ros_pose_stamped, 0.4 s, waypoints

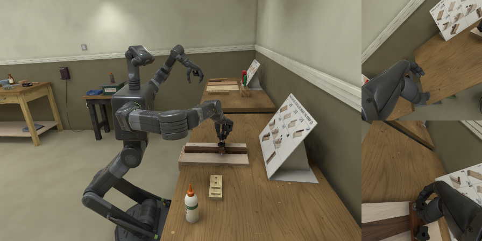R 473 -103 947, 1 1 -100, 64 77 1, 24, tips 11 27 123, 24 62 124, 5 69 124, -10 43 56, -22 42 51. L 347 312 1162, 0 0 -100, -100 7 0, 49, tips 15 -15 125, 23 -79 125, 6 -79 125, -10 -40 66, -21 -39 60. Base. Camera 339 -1164 1466, -7 93 -37, 100 4 -7
right_pose: {position: {x: 0.4735, y: -0.1028, z: 0.9467}, orientation: {x: 0.338, y: 0.941, z: 0.004, w: 0.003}}
right_gripper: {position: 0.0240}
right_thumb: {thumb_x: 0.0112, thumb_y: 0.0265, thumb_z: 0.1233}
right_index: {index_x: 0.0235, index_y: 0.0619, index_z: 0.1243}
right_middle: {middle_x: 0.0050, middle_y: 0.0692, middle_z: 0.1243}
right_ring: {ring_x: -0.0105, ring_y: 0.0427, ring_z: 0.0562}
right_little: {little_x: -0.0219, little_y: 0.0418, little_z: 0.0507}
left_pose: {position: {x: 0.3471, y: 0.3122, z: 1.1617}, orientation: {x: -0.680, y: 0.733, z: 0.000, w: 0.001}}
left_gripper: {position: 0.0494}
left_thumb: {thumb_x: 0.0152, thumb_y: -0.0146, thumb_z: 0.1247}
left_index: {index_x: 0.0235, index_y: -0.0789, index_z: 0.1252}
left_middle: {middle_x: 0.0064, middle_y: -0.0790, middle_z: 0.1250}
left_ring: {ring_x: -0.0101, ring_y: -0.0401, ring_z: 0.0658}
left_little: {little_x: -0.0211, little_y: -0.0388, little_z: 0.0596}
base: {forward: 0.0000, left: 0.0000, turn_left: 0.000}

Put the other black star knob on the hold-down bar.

right_pose: {position: {x: 0.4728, y: -0.1025, z: 0.9384}, orientation: {x: 0.471, y: 0.882, z: -0.001, w: 0.001}}
right_gripper: {position: 0.0095}
right_thumb: {thumb_x: 0.0180, thumb_y: 0.0465, thumb_z: 0.1183}
right_index: {index_x: 0.0223, index_y: 0.0557, index_z: 0.1226}
right_middle: {middle_x: 0.0053, middle_y: 0.0567, middle_z: 0.1200}
right_ring: {ring_x: -0.0107, ring_y: 0.0430, ring_z: 0.0561}
right_little: {little_x: -0.0214, little_y: 0.0414, little_z: 0.0510}
left_pose: {position: {x: 0.3484, y: 0.3121, z: 1.1613}, orientation: {x: -0.680, y: 0.733, z: 0.001, w: 0.000}}
left_gripper: {position: 0.0491}
left_thumb: {thumb_x: 0.0149, thumb_y: -0.0145, thumb_z: 0.1249}
left_index: {index_x: 0.0235, index_y: -0.0788, index_z: 0.1252}
left_middle: {middle_x: 0.0063, middle_y: -0.0790, middle_z: 0.1250}
left_ring: {ring_x: -0.0101, ring_y: -0.0401, ring_z: 0.0654}
left_little: {little_x: -0.0209, little_y: -0.0388, little_z: 0.0597}
base: {forward: -0.0001, left: 0.0000, turn_left: 0.000}
